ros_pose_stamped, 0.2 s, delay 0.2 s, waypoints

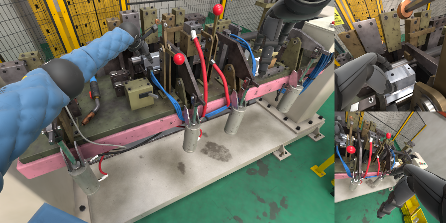R 539 -48 358, 0 0 -100, 100 0 0, 96, tips 17 -13 122, 29 106 124, 6 107 125, -18 107 121. L 783 366 166, 35 -28 -89, -72 -69 -6, 40, tips 17 -19 124, 26 -76 124, 6 -76 124, -14 -43 57. Camera 103 29 553, 67 24 -70, 34 -94 0
right_pose: {position: {x: 0.5389, y: -0.0478, z: 0.3582}, orientation: {x: -0.707, y: -0.708, z: 0.001, w: 0.000}}
right_gripper: {position: 0.0960}
right_thumb: {thumb_x: 0.0168, thumb_y: -0.0126, thumb_z: 0.1220}
right_index: {index_x: 0.0291, index_y: 0.1059, index_z: 0.1235}
right_middle: {middle_x: 0.0056, middle_y: 0.1069, middle_z: 0.1246}
right_ring: {ring_x: -0.0180, ring_y: 0.1068, ring_z: 0.1211}
left_pose: {position: {x: 0.7834, y: 0.3662, z: 0.1661}, orientation: {x: 0.893, y: -0.386, z: 0.221, w: 0.061}}
left_gripper: {position: 0.0405}
left_thumb: {thumb_x: 0.0171, thumb_y: -0.0186, thumb_z: 0.1238}
left_index: {index_x: 0.0262, index_y: -0.0755, index_z: 0.1242}
left_middle: {middle_x: 0.0056, middle_y: -0.0757, middle_z: 0.1244}
left_ring: {ring_x: -0.0136, ring_y: -0.0431, ring_z: 0.0568}

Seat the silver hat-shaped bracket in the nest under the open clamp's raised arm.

right_pose: {position: {x: 0.5397, y: -0.0477, z: 0.3587}, orientation: {x: -0.707, y: -0.708, z: 0.001, w: 0.000}}
left_pose: {position: {x: 0.7834, y: 0.3664, z: 0.1635}, orientation: {x: 0.893, y: -0.387, z: 0.223, w: 0.060}}
left_gripper: {position: 0.0260}
left_thumb: {thumb_x: 0.0217, thumb_y: -0.0587, thumb_z: 0.1098}
left_index: {index_x: 0.0243, index_y: -0.0564, index_z: 0.1196}
left_middle: {middle_x: 0.0056, middle_y: -0.0547, middle_z: 0.1174}
left_ring: {ring_x: -0.0135, ring_y: -0.0432, ring_z: 0.0568}
